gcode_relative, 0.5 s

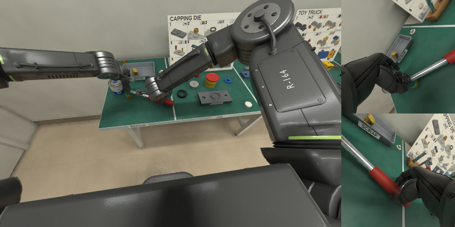R 514 -20 31, 0 0 -100, 94 -35 0, 23, tips 13 20 105, 20 56 105, 6 56 105, -9 36 47, -18 35 42. L 577 148 96, 6 14 -99, -98 21 -3, 29, tips 13 -10 105, 13 -66 105, 5 -37 58, -8 -34 52, -18 -33 47. Base. Camera 123 -8 492, 54 -7 -84, -13 -99 0

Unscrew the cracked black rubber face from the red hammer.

T1 G91 G1 X0.2 Y0.0 Z0.0 A0.0 B0.0 C0.0 S8.0
T1 M100 (middle) -0.5 1.6 0.8
T2 G91 G1 X0.0 Y0.9 Z-0.4 A0.9 B4.4 C-25.5 S27.4
T2 M100 (middle) 0.0 0.2 1.2
T2 M100 (ring) 0.1 -0.3 2.5
T2 M100 (little) -0.1 0.3 2.1
